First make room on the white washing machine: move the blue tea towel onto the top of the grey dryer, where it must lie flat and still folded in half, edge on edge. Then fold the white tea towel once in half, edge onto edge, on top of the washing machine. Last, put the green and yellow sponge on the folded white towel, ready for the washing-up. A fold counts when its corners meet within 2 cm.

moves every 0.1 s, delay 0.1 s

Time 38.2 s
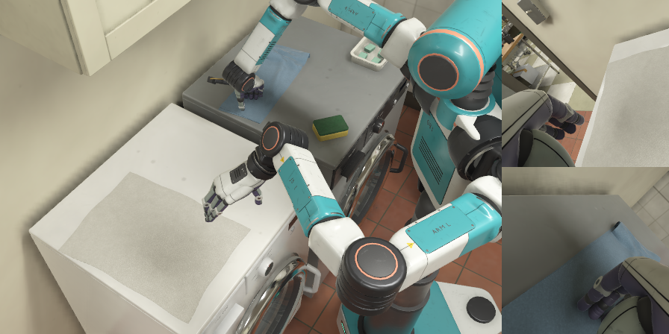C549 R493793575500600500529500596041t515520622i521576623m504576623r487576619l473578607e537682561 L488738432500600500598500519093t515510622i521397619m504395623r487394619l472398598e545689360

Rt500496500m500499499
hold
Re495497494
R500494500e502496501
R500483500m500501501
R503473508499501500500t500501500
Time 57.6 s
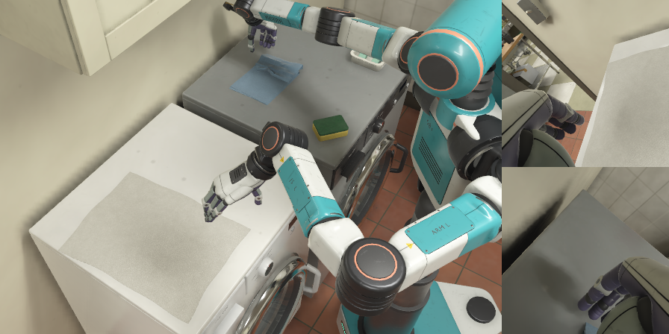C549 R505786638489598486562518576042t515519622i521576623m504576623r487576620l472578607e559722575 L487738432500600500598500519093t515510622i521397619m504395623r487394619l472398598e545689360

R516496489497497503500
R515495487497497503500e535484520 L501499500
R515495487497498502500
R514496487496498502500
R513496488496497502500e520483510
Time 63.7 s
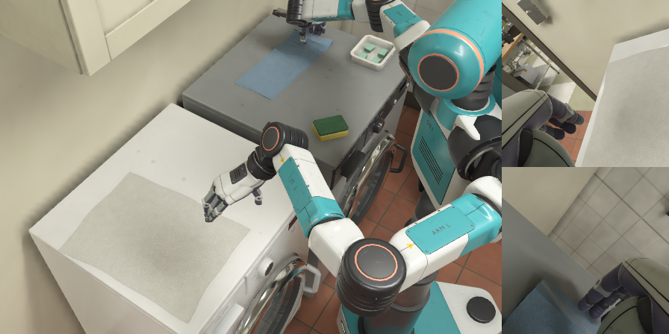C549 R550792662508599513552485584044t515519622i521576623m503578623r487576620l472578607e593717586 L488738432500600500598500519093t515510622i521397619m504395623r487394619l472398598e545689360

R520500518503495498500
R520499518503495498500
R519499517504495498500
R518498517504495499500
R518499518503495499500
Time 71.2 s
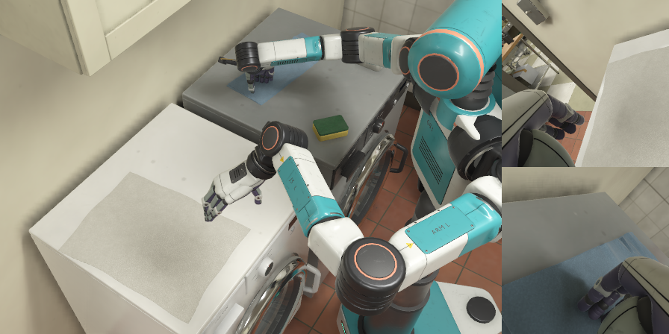C549 R502793597500600500537500593044t515517622i521576623m504576623r487576620l472578607e575737574 L487738432500600500598500519093t515510622i521397619m504395623r487394619l472398598e545690360

R504477505500501501500t500501500
R513474518499502501500
R521479531498504501500t500503499m500500499
R526490539498505501500
R528498543498505501500
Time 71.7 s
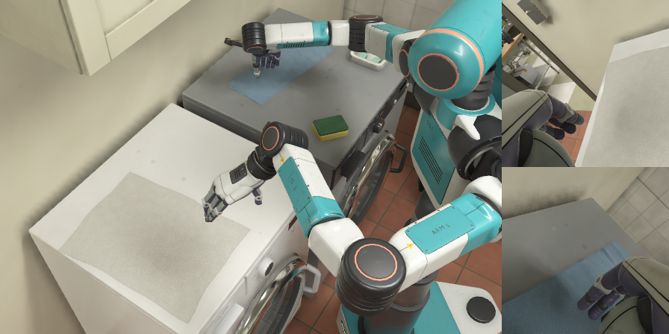C549 R508783606498600498540502591043t515518622i522576622m504576623r487576620l472578607e580731579 L488738432500600500598500519093t515510622i521397619m504395623r487394619l472398598e545690360

R528501544498505501500 L500499500
R528501543498505501500
R529502543498505501500
R529502543498506501500
R529501543498506501500
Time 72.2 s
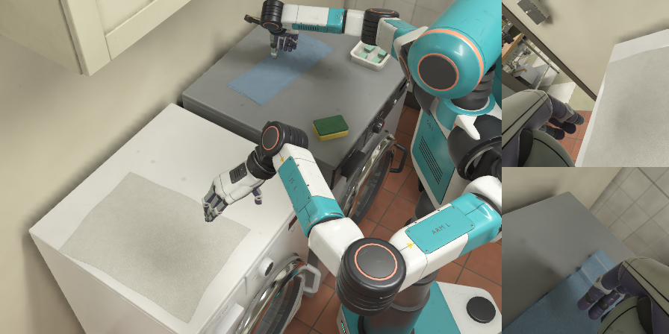C549 R523783630496600493549508587042t515519622i522576622m504576622r487576620l472578607e590728582 L488737432500600500598500519093t515510622i521397619m504395623r487394619l472398598e545689360

R529501543499505501500e504493504
R529501543499505501500
R527501541499505501500
R524501537499505501500
R519501530499504500500
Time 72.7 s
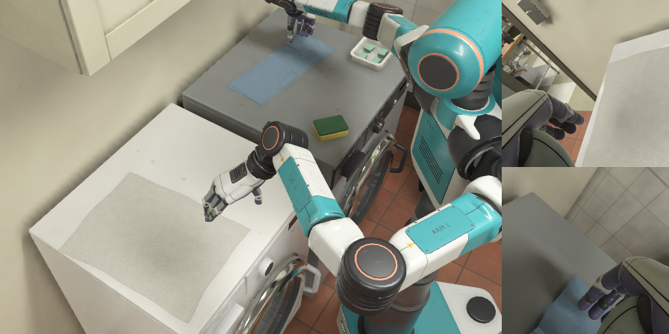C549 R538784652492599490557513581042t515519622i522576622m504576622r487576620l472578607e592725583 L488737432500600500598500519093t515510622i521397619m504395623r487394619l472398598e545689360

R514501522
R509500514500502500500
R504499506
hold
hold
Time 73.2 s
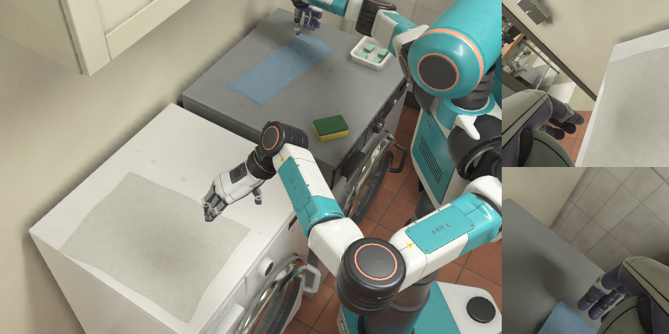C549 R544784661492599489560514579042t515519622i522576622m504576622r487576620l472578607e587722584 L488737432500600500598500519093t515510622i521397619m504395623r487394619l472398598e545689360

R493498490501496500500 L499502498500501500500t500497500i500503501m500503500r500503500l500502501
R485496478502492500500 L498504496500502500500t500494500i500506502m500507500r500507500l500504502
R479494466502489499500 L497506493500503500500t500491500i500509503m500510500r500510500l500507503
R474492459502487499500 L495508492500505500500t500489500i500510503m500511500r500510500l500506503
R471493455502486499500e515505498 L495509491500505500500t500489500i500510502m500511500r500510500
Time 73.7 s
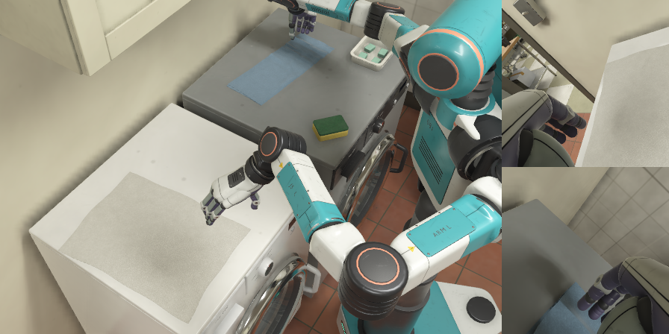C549 R535782648494599491547511588042t515519622i522576622m504576622r487576620l472578607e595726583 L486740430500600500599500514081t515501622i521405622m504405623r488404620l472405601e546691358

R470493455502486500500e508501500 L495508491500504500500t500488500i500510501m500511500r500511500l500503501
R470492455502485500500 L495508491500504500500t500490500i500511501m500511500r500511500l501504502
R471492455502485499500 L495508491500505501500t500492500i500511500m500511500r500511500l501505502
R471492455502485499500 L495509492500505501500t500494500i500506500m500505500r500505500
R470492455502485500500 L495509492500505500500t500495500i500503500m500505500r500505500l500505502
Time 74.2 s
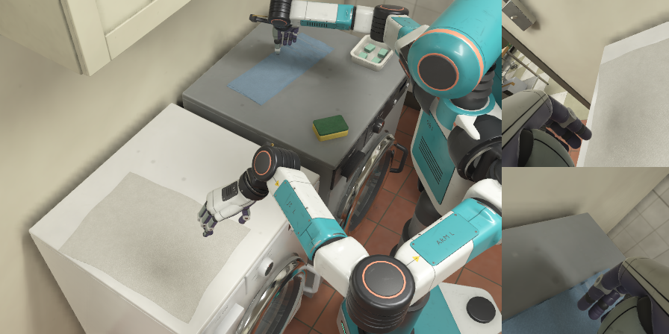C549 R519778623498600495521505598042t515519622i522576622m504576622r487576620l472578607e596726583 L483745425500600500600500505051t515487622i521421623m504421623r488420620l473411604e549694354

R471493455502485499500e488491503 L495509491501505500500t500495500i500503500m500503500r500504500l500507502
R472493454502486499500 L496508492501504500500t500502500i500504500r500503500l500509502
R473493453502486500500 L495508491500504500500t501491498i500510499m500506499l500508502
R472494452502485500500 L494508491500505500500t500502500i500501500m500501500l500499500
R473496452501485499500e476483502 L495508491500505500500t500498500i500498500l500499500
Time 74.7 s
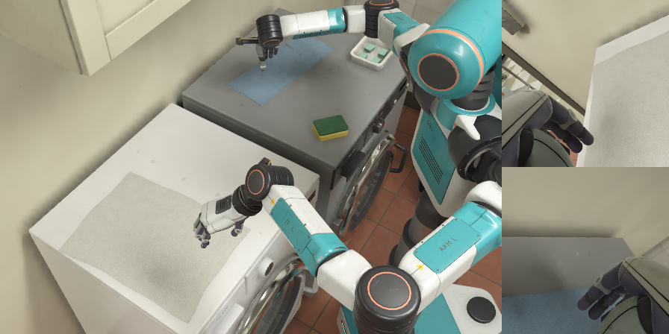C549 R504775598500600501494499600042t515519622i522576622m504576622r487576620l472578607e588721584 L480750421500600500600500496037t516480621i521428623m504426623r488423620l472420607e552697351

R475496452500486500500 L495508491500504500500t500496499i500501500m500501500l500502500
R478497451499487500500 L495508491500504500500t500499500i500498500m500499500
R479498451499487500500 L495508492500505500500
R480498451499487501500 L495508493500505501500m500498500l500501500
R481499450499487501500 L495509493500505500500l501502501
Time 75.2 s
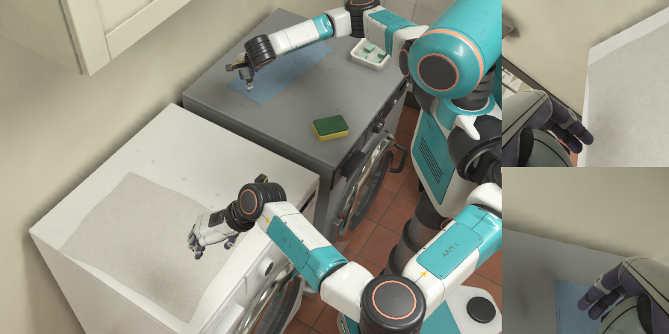C549 R493774574501600501471499596042t515519622i522576622m504576622r487576620l472578607e577720583 L477754416500600500599500488040t515480622i521425623m504425623r488423620l472422607e554699349

R481500450499487500500 L495509492500504500500
R481500450500487500500 L495508491500504500500l500501500
R482500449500487500500 L495508491500505500500l500498500e503500497
R483500449499487500500 L495508491500505500500
R484500449499487501500 L495508492500504500500
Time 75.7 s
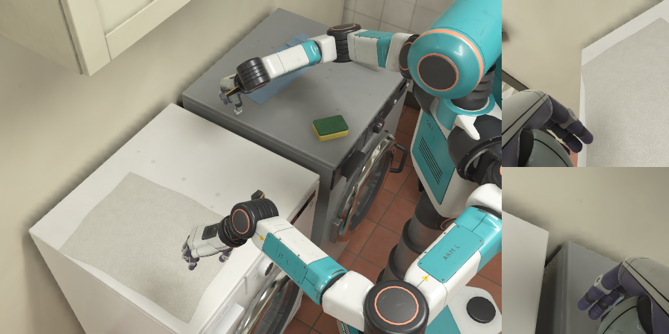C549 R483774546501600501449499586042t515519622i522576622m504576622r487576620l472578607e565734572 L474759412500600500598500479042t515481622i521424623m504424623r488423620l473423607e555701347

R486500449500487501500 L495509492500504500500
R490500448500486500500 L495508492500505501500
R493500447500486500500 L495508491500505501500
R497501447499489500500e482511475 L495508492500504500500
R501501447499492500500e482511473 L495508492500504500500
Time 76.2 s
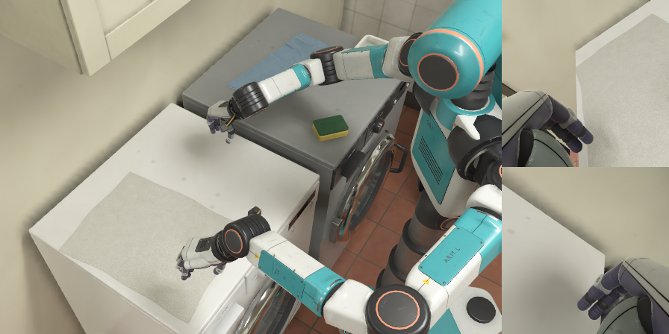C549 R477774515500600501428500569042t515519622i522576622m504576622r487576620l472578607e552744555 L471764407500600500596500470042t515481622i521424623m504424623r488423620l473422607e556703347

R506501447500493500500e484512471 L495508492500505500500
R510501447500494500500e486513470 L496509491500505500500
R513502448499494500500e488512469 L495508492500505500500
R515502449499494500500e490512469 L495508492500504500500
R517502449500494500500e489508470 L495508492501504500500
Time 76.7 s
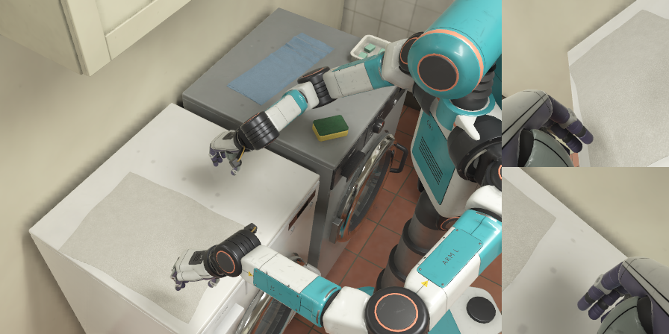C549 R482775486500600501420500560042t515519622i522576622m504576622r487576620l472578607e544751538 L468769403500600500592500462042t515481622i521424623m504424623r488423620l473422607e556705347

R519501449500494500500e479490478 L495509491500505500500
R519501449500494500500e470475484 L495508492500505500500
R518502452499495500500e468472481 L495508493500504500500
R516502457499495499500e474478477 L496507493500504500500
R514501462500495499500e481484476 L496506494500504500500
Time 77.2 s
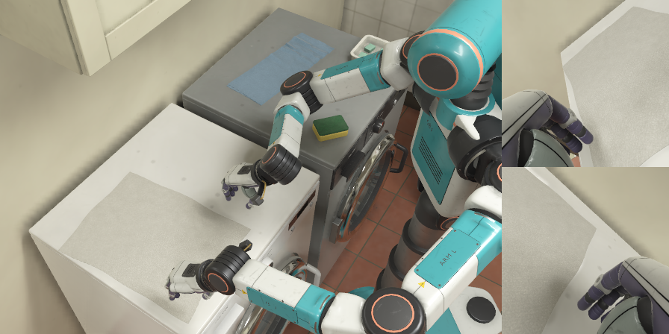C549 R492776460500600501414499552042t515519622i522576622m504576622r487576620l472578607e530741526 L465774398501600500589500454042t515481622i521424623m504424623r488423620l473422607e556708348

R511501471e487489479 L497504496500503501500
R508501480499498500500e493494485 L499503497
R504500490 L500501498500501500500
hold
hold
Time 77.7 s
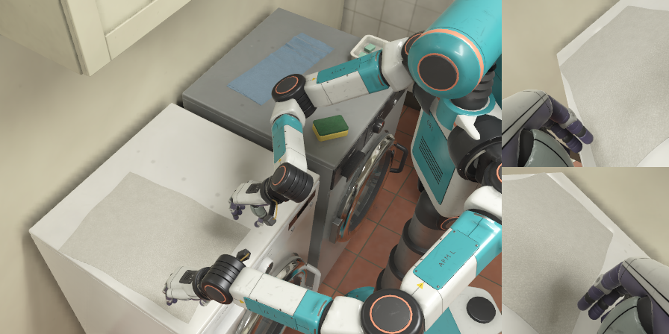C549 R495777450500600501413499549042t515519622i522576622m504576622r487576620l472578607e527738519 L464775397500600500587500451042t515481622i521424623m504424623r488423620l473422607e556709348

hold
hold
R501499500
hold
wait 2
Re495492501
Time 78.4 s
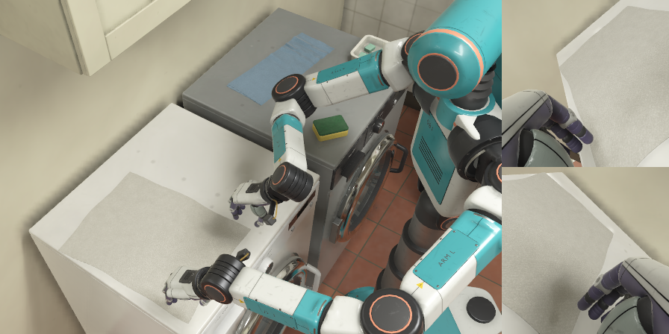C549 R495777450500600500413500549042t515519622i522576622m504576622r487576620l472578607e527738519 L464775397500600500587500451042t515481622i521424623m504424623r488423620l473422607e556709348

Re488478503 L501499500
R501499500e484468502
R500499500500499500500e484464501 L500499500
R499500501e484461499
R500499501500500499500e486461497
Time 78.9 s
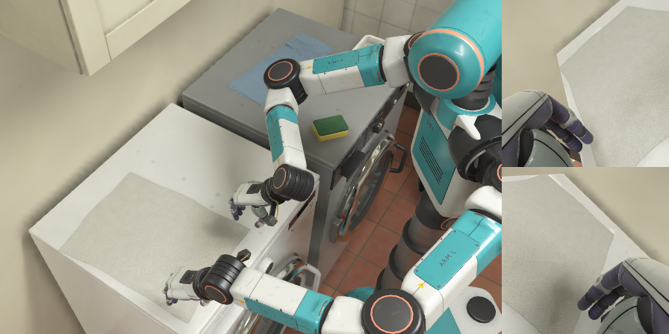C549 R495777450499600501412499548042t515519622i522576622m504576622r487576620l472578607e519722520 L464775396500600500587500451042t515481622i521424623m504424623r488423620l473422607e556709348

Re488462494
Re490462492
Re491459489
R500499500e493459486
Re495460485
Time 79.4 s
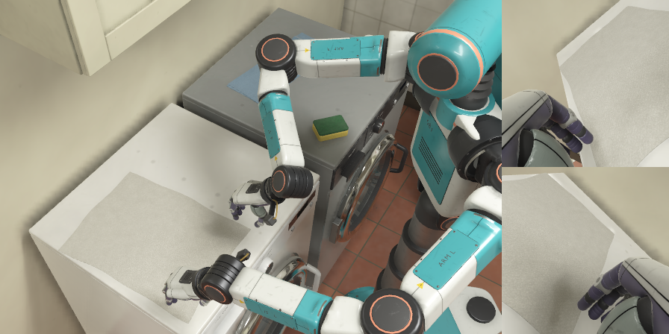C549 R495777450500600501412500548042t515519622i522576622m504576622r487576620l472578607e514701515 L464775396500600500587500451042t515481622i521424623m504424623r488423620l473422607e556709348

Re497460482
Re499472485 Le498496501
hold
hold
L501502501
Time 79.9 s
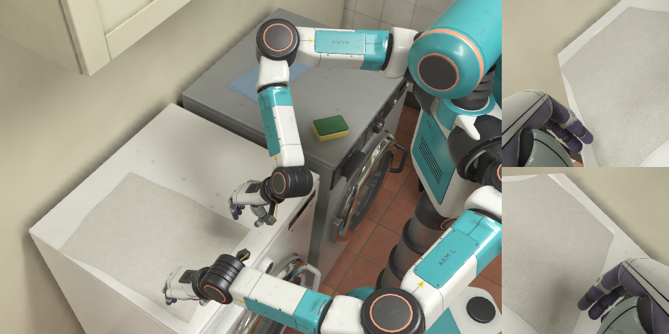C549 R495777450500600501412500548042t515519622i522576622m504576622r487576620l472578607e513689509 L465775397500600500587500451042t515481622i521424623m504424623r488423620l473422607e556708348

hold
R499500500
R494504504 L495504504
R487509508 L487511507
R479516512 L480519511500499500500
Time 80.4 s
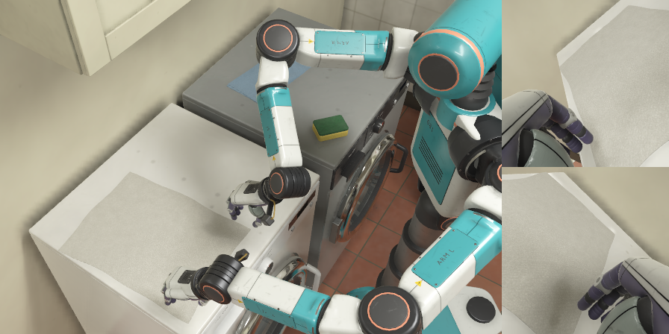C549 R492779452500600501412500548042t515519622i522576622m504576622r487576620l472578607e513690511 L462778398500600500587500451042t515481622i521424623m504424623r488423620l473422607e553710351

R475520514e500509506 L476522514
R478522513500501501500 L479525512
R483522508 L485525508
R491520503 L492520503
R498516501 L498515501
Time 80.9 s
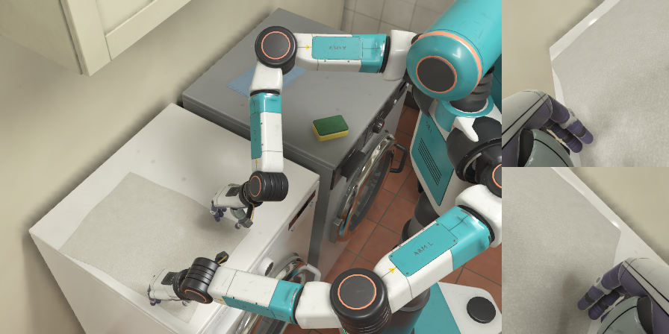C549 R482791457500600501413500549042t515519622i522576622m504576622r487576620l472578607e513697512 L452791403500600500588500452042t515481622i521424623m504424623r488423620l473422607e546719364

R501508500499500500500 L500508500
R501502500
R501499501 L501500501
L501500501
hold
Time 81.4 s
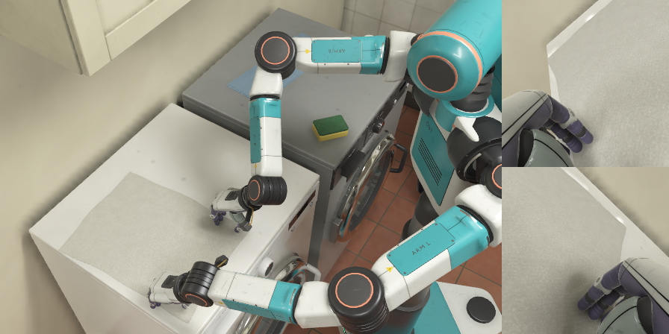C549 R482793457500600500413500549042t515519622i522576622m504576622r487576620l472578607e513699512 L452793403500600500588500452042t515481622i521424623m504424623r488423620l473422607e546720365

hold
R500500500 L500500500
R500502500 L500501500
R501503500 L501502500
R501503500 L501503500
R501503500 L500503500
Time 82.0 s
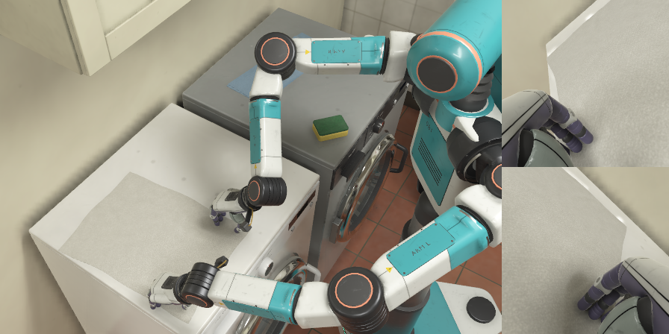C549 R482794457500600500413500549042t515519622i522576622m504576622r487576620l472578607e513699512 L452794403500600500588500452042t515480622i521424623m504424623r488423620l473422607e546721365

R501504500 L500504500
Rt500499501m500500501 Lt499501500
Ri499501501m500501501l500499500 L501504500
Rt501504499i499498500m500499500r500496500l500496501
Rt501509499i499495500m500498500r500495500l500495501
Rt501507499i500496500r500495500 Lt500500501
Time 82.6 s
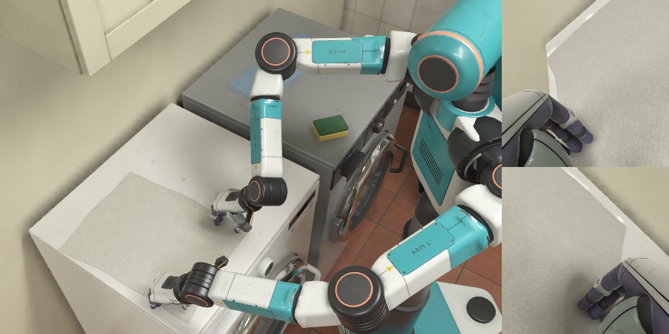C549 R482794457500600500413500549038t515522621i521574623m504576622r487573620l472575608e513700512 L452794403500600500588500452042t515481622i521424623m504424623r488423620l473422607e546721366

Rt500503500l500497500
Rm500498500r500497500l500497500
Rt500499501m500498500r500497500l500497500 Lm500499501
Rt500501500i500498500m500497500 Lt500499500i500501500m500501500r500502500l500501500
Rt501512497i500492499m500494499 Lt500495500i500504500m500505500r500506500l500505501
Rt502523492i500486497m500491498r500499500l500499500 Lm500505500
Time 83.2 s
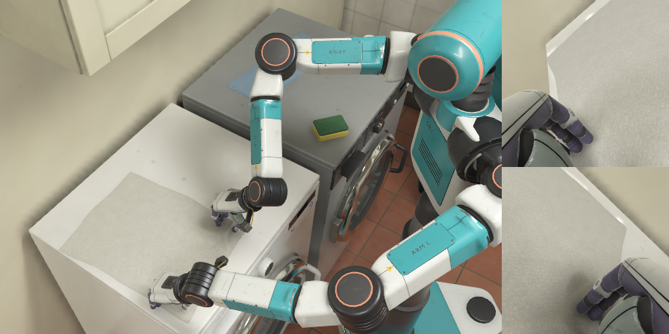C549 R482794457499600500413499549031t516527621i521571623m504574622r487568620l472570608e513700512 L452794403500600500588500452041t515481622i521425623m504424623r488424620l473422607e546721366

Rt503528489i500483496m500489498r500498500l500498500 Li500504500m500505500r500506500l500505501
Ri500487496r500497500l500497500 Lt500496500i500504500m500505500r500506500l500505500
R500502500t501511496i499491498m500494500r500496500l500496500 L501505500t500496500i500504500m500505500r500506500l500503500
R500503500t501510496i499489497m500495500r500495500l500495500 Lt500496500i500504500m500505500r500506500l500503500
Rt501510495i499488497m500495499r500496500l500495500 Lt500496500i500504500m500505500r500506500l500504500
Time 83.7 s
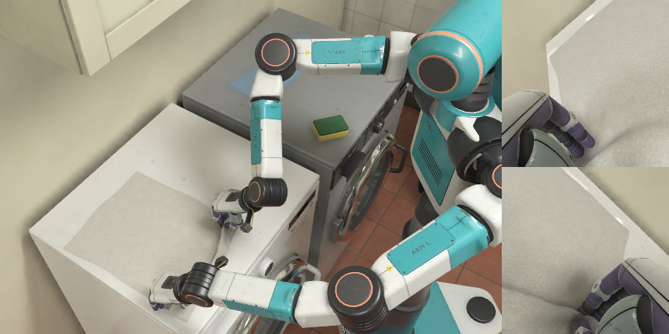C549 R482794457500600500413500549000t517548615i521560621m504561620r487565620l472567608e513700512 L452794403500600500588500452030t515477622i521431623m504433623r488434620l473430608e546721366

R501504501t502512494i500486496m500495499r500495500l500495500 Lt500495500i500504500m500505500r500506500l500504500
Rt502513494i500485496m500495499 Li500504500m500505500r500506500l500504500
R500505501r500497500l500497500 Lt500495500i500504500m500505500r500506500l500505500
R500505500t502514493i499484495m500495499r500498500 Lt501495500i500505499m500505500r500506500l500505500
Rt502515492m500495499r500498500l501498500 Lt501495500i500505499m500505500r500506500l500506500
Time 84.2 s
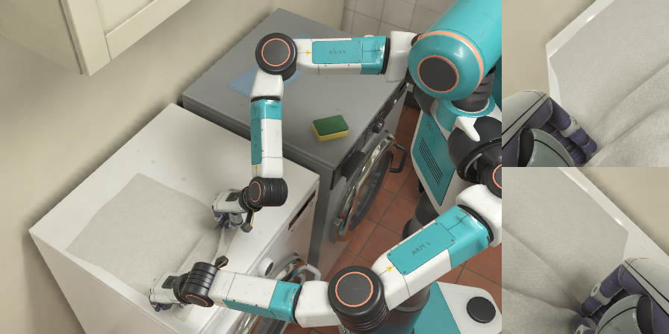C549 R482794457499600500413499549000t517548616i521560622m504558620r487559620l472561608e513700512 L452794403500600500588500452019t514472622i521437623m504439623r488442620l473435608e546721366

Rt502516492m501494499r500498500l501498500 Lt501495500m500504500r500506500l500506500
R501504501i500483495 Lt500496500i500501500m500504500r500506500l500506499
Rr500498500l500498500 Lt500496500m500504500l500506499
Rt502517491i500481494m500494498 Lt500495500m500504500
Rr500498500l500498500 Lt500495500i500503499m500504500l500501500
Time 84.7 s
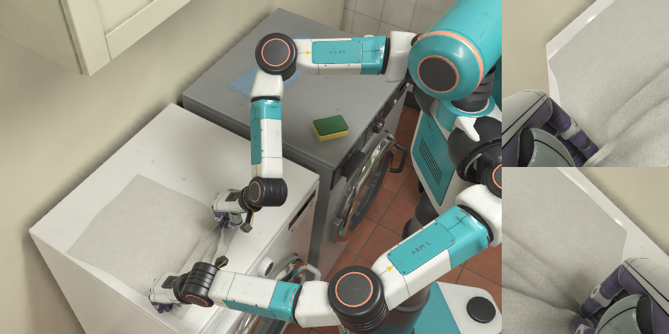C549 R482794457499600500413499549000t517548616i521560622m505557621r487556620l473558608e513700512 L452794403500600500588500452007t515466622i521441622m504447622r488451620l472445607e546721366

R501504500t502518491m500494498 Lt500496500i500504499m500504500
Rm500494498 Lt500496500m500504500l500502500
Rm500493498r500499500l500499500 Lt500496501i500497501l500504499
Rt502518490i498481493 Lt500495500i500498500
Rr500499500l500499500 Lt501500500i500502500m500502500
